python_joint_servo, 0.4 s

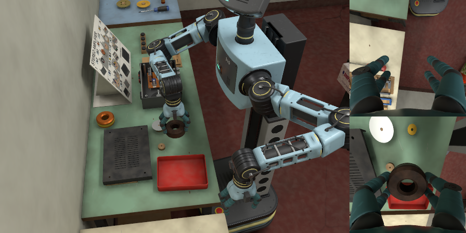R joints 66 12 -77 108 69 -101 -79, 343 49 946, -1 6 -100, -99 17 2, 65, tips 20 -41 131, 19 40 131, -19 41 131, -19 -43 131. L joints 69 126 -74 130 98 -81 3, 247 481 1000, 0 0 -100, -100 2 0, 76, tips 19 46 131, 19 -46 131, -19 -46 131, -19 46 132. Torso joints 720. Base. Camera 561 986 2030, -16 -67 -73, -96 27 -4
right.servo_j([1.144, 0.201, -1.339, 1.892, 1.210, -1.760, -1.378])
right.gripper.move(0.065)
right.move_thumb(0.020, -0.041, 0.131)
right.move_index(0.019, 0.040, 0.131)
right.move_middle(-0.019, 0.041, 0.131)
right.move_ring(-0.019, -0.043, 0.131)
left.servo_j([1.199, 2.204, -1.295, 2.264, 1.715, -1.411, 0.056])
left.gripper.move(0.076)
left.move_thumb(0.019, 0.046, 0.131)
left.move_index(0.019, -0.046, 0.131)
left.move_middle(-0.019, -0.046, 0.131)
left.move_ring(-0.019, 0.046, 0.132)
torso.move(0.720)
base.move(0.000, 0.000, 0.000)

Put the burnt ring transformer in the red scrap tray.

right.servo_j([1.174, -0.201, -1.391, 1.448, 1.141, -1.657, -1.403])
right.gripper.move(0.051)
right.move_thumb(0.019, -0.014, 0.126)
right.move_index(0.020, -0.003, 0.118)
right.move_middle(-0.018, -0.002, 0.118)
right.move_ring(-0.018, 0.001, 0.119)
left.servo_j([1.200, 2.206, -1.295, 2.267, 1.715, -1.410, 0.057])
left.gripper.move(0.075)
left.move_thumb(0.019, 0.046, 0.130)
left.move_middle(-0.019, -0.046, 0.130)
